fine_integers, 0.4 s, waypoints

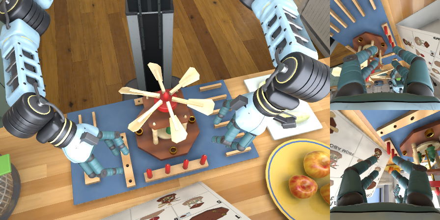R 671 -106 151, 19 62 -76, -96 29 0, 31, tips 19 -24 131, 19 24 131, -19 23 131, -19 -23 131. L 643 150 207, -3 -39 -92, 96 -25 7, 31, tips 19 24 131, 19 -24 131, -19 -24 131, -19 24 131. Base. Camera 886 -4 738, -51 4 -86, 8 100 0
67148,-10649,15138,-14998,20205,5570,3102,1885,-2370,13105,1857,2352,13100,-1857,2305,13101,-1857,-2330,13105,64265,14981,20694,22430,17044,-3869,3134,1859,2367,13117,1857,-2387,13129,-1857,-2415,13086,-1857,2391,13118,0,0,0

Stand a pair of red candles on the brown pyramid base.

67502,-5893,9362,-13146,19742,5882,3222,1884,-2409,13114,1857,2438,13120,-1857,2388,13121,-1857,-2412,13125,65649,17430,14724,16646,18691,-6480,3146,1859,2331,13112,1857,-2311,13120,-1857,-2378,13079,-1857,2403,13115,-1,-2,0
